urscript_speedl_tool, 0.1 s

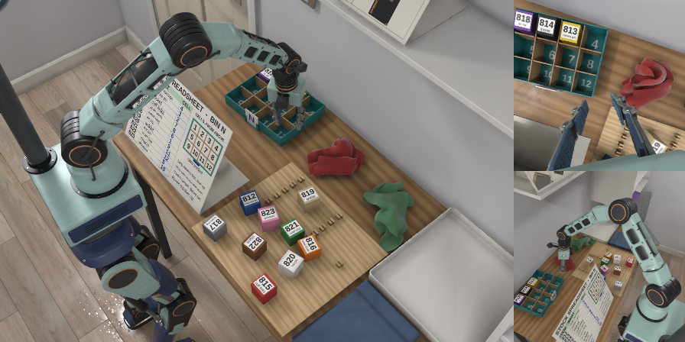R 44 1313 1166, 5 99 12, 95 -1 -32, 52. Base. Camera 2251, -3 80 60, 100 4 0

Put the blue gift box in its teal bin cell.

speedl(in_tool([-0.199, 0.066, -0.027, 0.10, -0.03, -0.47]), a=5)
rq_move(158)
set_base([0.000, 0.000, 0.00])
